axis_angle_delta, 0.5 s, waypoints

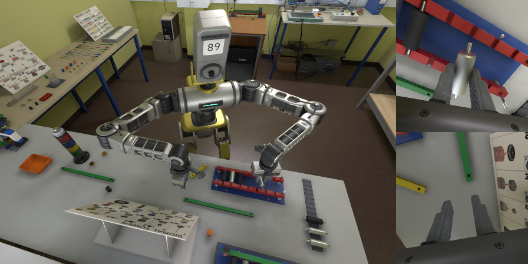R 400 -179 928, 0 0 -100, 92 -40 0, 28. L 428 167 879, 1 0 -100, 16 99 0, 23. Base. Camera 779 -160 1665, -66 9 -74, 18 98 -4

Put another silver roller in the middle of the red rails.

right position: 0.0 0.0 0.0
left position: -3.0 -3.9 -1.8; rotation: -0.02 0.00 -1.00 14.5; gripper: 0.0
base: 0.0 0.0 0.0
